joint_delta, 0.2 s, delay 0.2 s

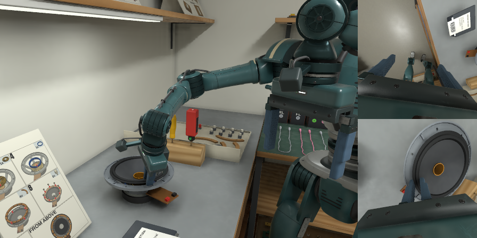R joints 74 39 -86 80 66 -97 50, 517 -301 105, -6 -34 -94, -14 -93 34, 15. L joints 102 32 -83 96 -78 102 -115, 457 120 335, 0 0 -100, 0 -100 0, 110. Torso joints 463. Base. Camera 852 353 524, -53 -79 -30, -83 55 2

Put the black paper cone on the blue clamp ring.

R502496499496500495499515 L500500500499500500499500 B500500500
